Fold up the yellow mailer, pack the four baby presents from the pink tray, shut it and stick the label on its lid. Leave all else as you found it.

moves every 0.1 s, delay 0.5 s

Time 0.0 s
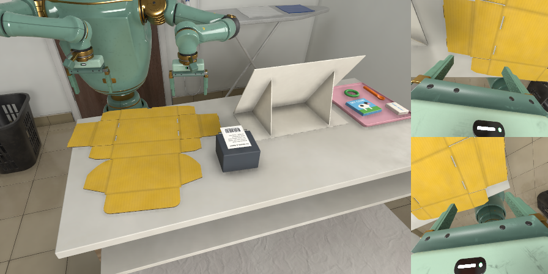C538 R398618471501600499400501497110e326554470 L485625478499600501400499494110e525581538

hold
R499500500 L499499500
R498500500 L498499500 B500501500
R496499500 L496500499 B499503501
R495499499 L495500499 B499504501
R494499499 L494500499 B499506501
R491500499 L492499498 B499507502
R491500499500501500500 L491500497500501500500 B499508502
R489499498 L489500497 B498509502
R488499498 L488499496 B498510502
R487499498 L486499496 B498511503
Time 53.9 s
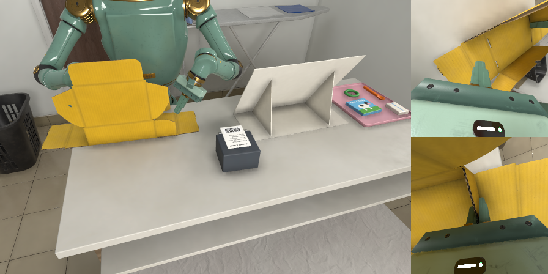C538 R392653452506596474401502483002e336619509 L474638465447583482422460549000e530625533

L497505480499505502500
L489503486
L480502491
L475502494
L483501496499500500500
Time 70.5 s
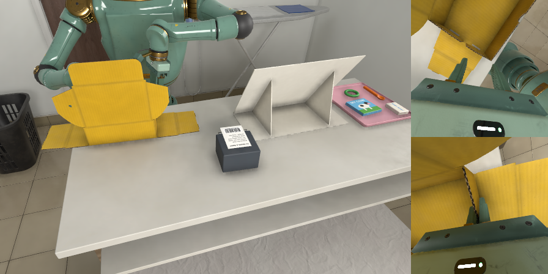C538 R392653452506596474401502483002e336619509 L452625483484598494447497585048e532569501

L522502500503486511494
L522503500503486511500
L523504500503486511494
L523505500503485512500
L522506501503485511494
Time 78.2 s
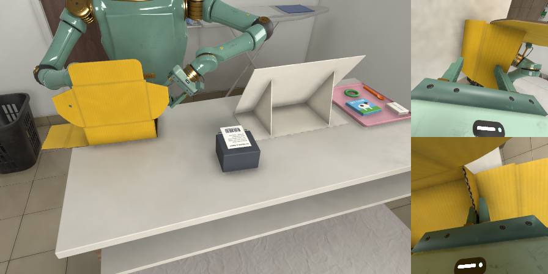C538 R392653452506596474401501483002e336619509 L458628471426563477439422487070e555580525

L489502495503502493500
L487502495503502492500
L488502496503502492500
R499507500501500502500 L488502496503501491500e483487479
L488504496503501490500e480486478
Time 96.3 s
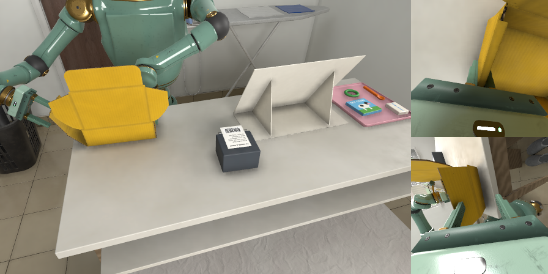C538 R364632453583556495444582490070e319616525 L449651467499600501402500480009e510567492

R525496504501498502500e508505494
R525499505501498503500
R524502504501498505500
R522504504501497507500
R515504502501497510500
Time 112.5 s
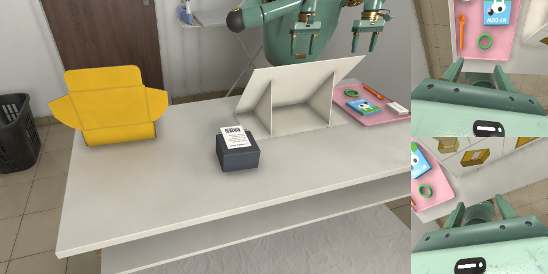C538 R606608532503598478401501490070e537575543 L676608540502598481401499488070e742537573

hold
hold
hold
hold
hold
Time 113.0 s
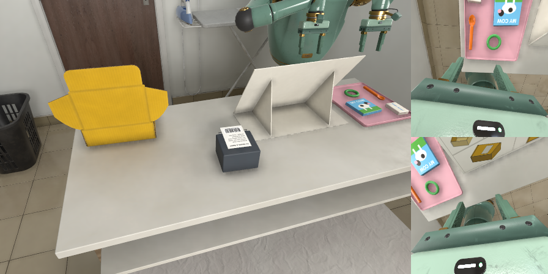C538 R614608535503598479401501490070e544575545 L683608542502598481401499488070e748537575

hold
R501500500500500500514 L500500499500501500518
R507499500 L503500494501504499500
R514499499501499500500 L507500489501507499500
R518500497502498500500 L509500486501509499500
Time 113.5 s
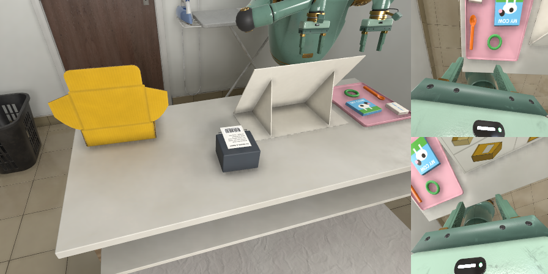C538 R614608535503598478401501490070e544575545 L683608542502598481401499488070e748537575

R519500497 L508500485502510499500
R519501498501499500500 L508501484502511499500
R519502498501498500500e520505494 L508502484501511499500
R521503497501498500500 L508503484501512498500
R522504497502498500500 L509502483502513498500
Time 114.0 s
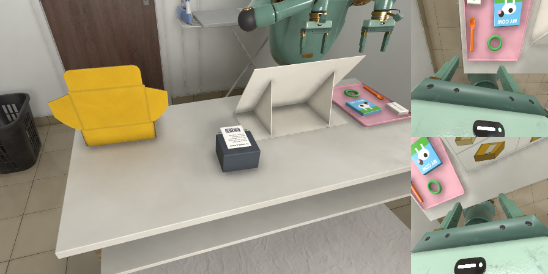C538 R618608534503598480401501489084e549575542 L685608538501598482400501496088e749539575

R522504497502498500500 L509503481502513498500
R523505497502498499500 L509505480502514498500
R524506497502498499500e524510497 L509506480502515498500
R524506497501498500500e525510498 L509505479502516498500
R524506497501498500500e524508499 L508506479502516498500
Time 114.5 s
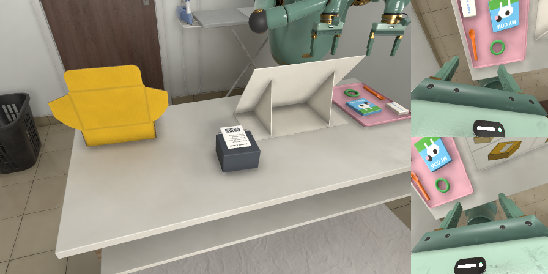C538 R628609533503598482401501486084e558576540 L689610530500599485401503516088e750544574

R524507497502498500500e523508501 L508506480502516498500
R523508496502498500500e523509502 L507507480502517498500
R522508496502498500500e522510502 L506508480502517498500
R520509496502498500500 L504510480502516498500
R519511496502498500500 L504511481502516499500
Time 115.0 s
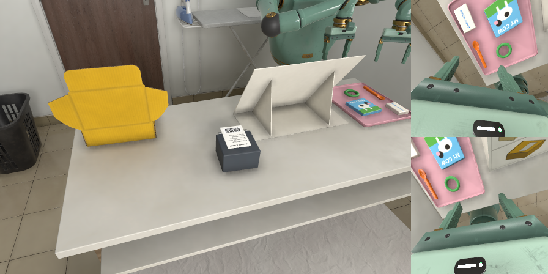C538 R642612530503599487402501482084e573580538 L695613517500600491411505546088e748551570

R518513497502498500500 L503512482501516500500
R516515497502498500500 L503514484501515500500
R514516497 L503515485501514499500
R513517497501499500500 L503516486501513499500
R513516498501499500500e516515509 L502516488500512500500
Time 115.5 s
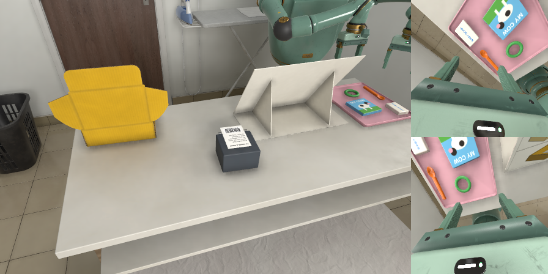C538 R654617528503600492402501478084e586585539 L698618506501600496431504572088e743557564

R512515498501499500500 L502516489500511500500
R510515499501499500500 L502516490501511500500
R508515499501499500500 L501516490501510500500
R507515499501499500500 L500515491500510500500
R507514499501499500500 L501513493500509500500
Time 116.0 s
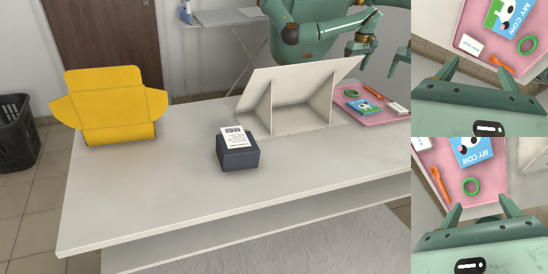C538 R663626526502600496403501476084e595591543 L700626497501600499453501588088e737565560

R504508500 L501507496500505500500
hold
L499499500
hold
R500500500500500500503 L500501500500500500496
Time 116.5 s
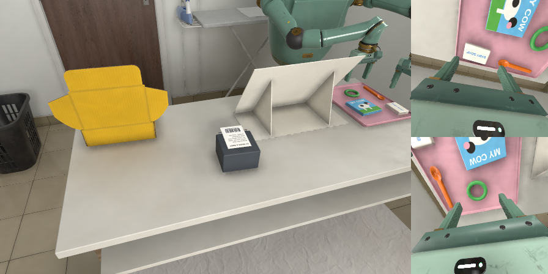C538 R668634525502600499403501474084e600596546 L701635491500600501470499595088e731571557

R500505500 L501505501
R500511501 L500510501
R500516502500500500495 L500515501
R500519502 L500519500
R500520501 L501520500
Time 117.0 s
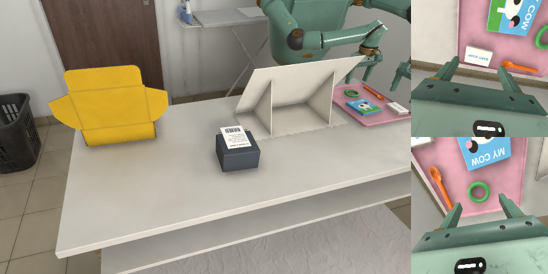C538 R669636525502600499404502474084e602597547 L701637490500600501475499597087e730573556

R500520501 L500519501
R500518501 L500516500
R501514501 L500514500
R500507500
R500502500 L500502501
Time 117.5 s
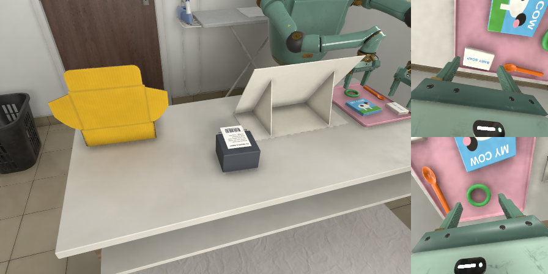C538 R669645525502600499404501474082e602602549 L701645490500600501475499597084e728578556

hold
hold
R500499501500500500494 L500499500500500500494
hold
R500500501500500500494 L500499501500500500494
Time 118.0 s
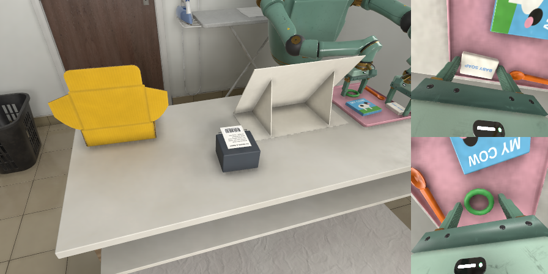C538 R669652525502600499404501474082e602605551 L702652490500600501475499597084e727581556

hold
R500499500500500500494 L500499501500500500494
L500499500
R500500500500500500494
hold
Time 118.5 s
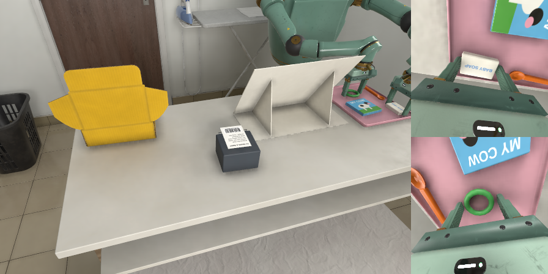C538 R669652525502600499404501474070e602605551 L702652490500600501475499597075e727581556

R499499501
hold
hold
hold
R500494500e501501501 L500486501500499500500
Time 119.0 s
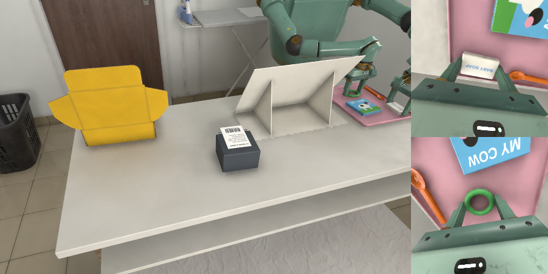C538 R669652525501600500404501474064e602605551 L702652490500600501475499597074e727581556

R500488500 L499473501
R500486501 L500471501500497500500
R500486501 L500475502500495500500e506483500
R500485501 L499479505500492500500
R500485501 L499481509500489500500
R500486501 L498481514500488500500
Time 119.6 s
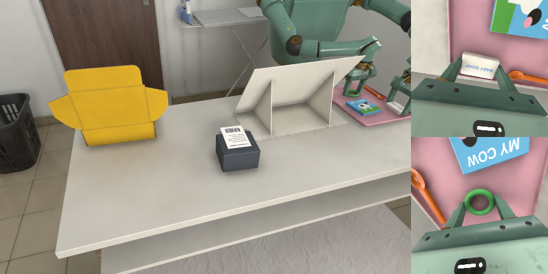C538 R669651525502600500404502474064e602605551 L702648490500600501474499597074e728578557

R500485502 L497482518501487500500
R499486502 L496483523501486500500
R498486501500501500500 L496483526501485500500
R496486501 L496485527501484500500
R494486502500501500500 L495487527501484500500
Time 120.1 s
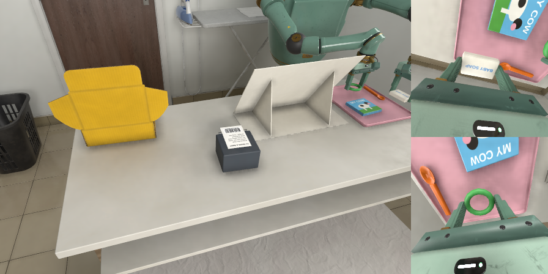C538 R669643525502600499404501474064e602602549 L701637492500600500462500593074e732572557

R491486502500502500500 L494490527501483500500
R490486503 L495492525500482501500
R488486503500501500500 L495493524500482501500
R487486504501502500500 L494493523501482500500
R484487505 L494494522501483500500
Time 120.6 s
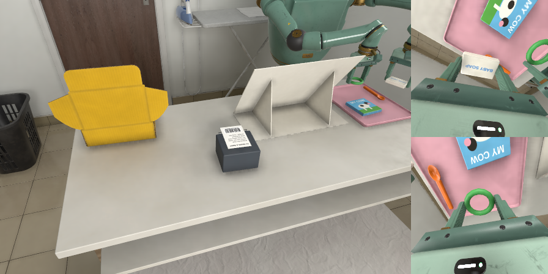C538 R668635526502600499403501475064e600596546 L699627506500600501436500577074e743562564

R481488505500501501500e482494495 L494494521501483500500
R481489505500501501500 L494495520500483500500
R481490505501501500500 L494496520500483500500
R479492505501501500500 L494496519501484500500
R479493505500501500500 L494496517501485500500
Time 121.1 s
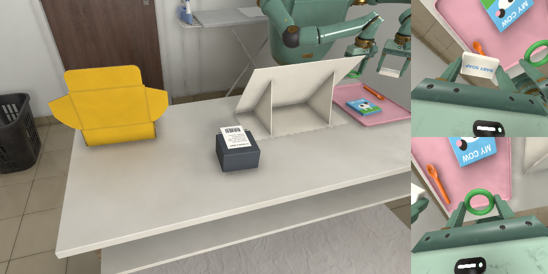C538 R661627527502600499403502478064e592591542 L696623519500600501414500550074e749556569

R480494505500501500500 L494497516500486500500
R480494505 L494496516500486500500
R480494504501501501500e482496500 L494497515500487500500
R481495504 L494497513500488501500
R482497505500501500500 L495498512500489500500
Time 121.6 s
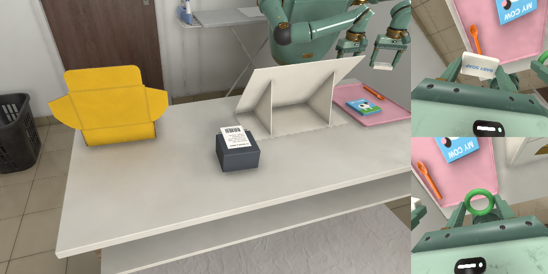C538 R652623529502600499402502480064e583588540 L693621529500600501403500523074e750552571

R482497504500501500500 L495499511501490500500
R481497504 L494499511501490500500
R483498504500501500500 L495499510500491500500
R490498503 L497499506500495500500
hold
